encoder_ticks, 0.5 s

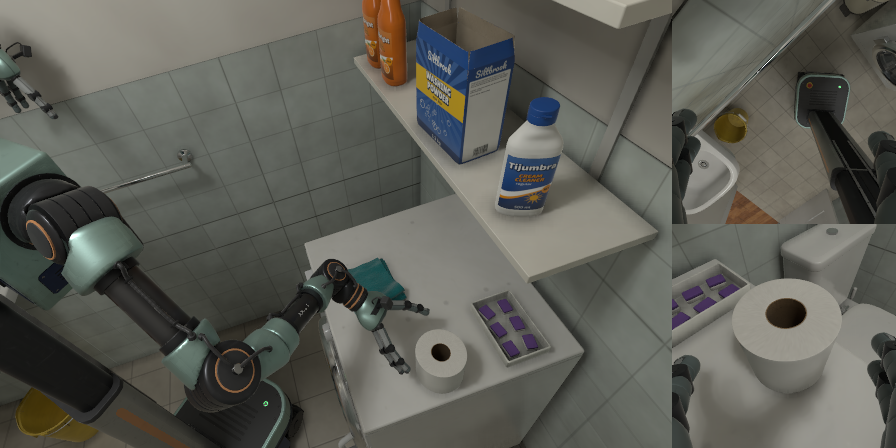R joints -21 47 93 -10 -80 -164, 319 -671 110, 3 -82 -58, -100 -3 0, 126, tips 0 -75 145, 12 74 146, -12 74 147. L joints 18 142 129 -37 77 -66, 314 326 547, 0 0 -100, 0 -100 0, 126, tips 0 75 145, 12 -74 147, -12 -74 147. Torso joints 884. Camera -61 -830 954, 54 42 -73, 47 -87 -16
1810,2579,3108,1931,1140,180,126,0,-75,145,12,74,146,-12,74,147,2255,3663,3519,1627,2919,1293,126,0,75,145,12,-74,147,-12,-74,147,884

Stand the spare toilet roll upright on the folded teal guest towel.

1860,2563,2957,1913,1261,172,126,0,-74,145,12,73,147,-12,74,146,2255,3662,3519,1626,2920,1294,126,0,75,145,12,-74,147,-12,-74,147,884
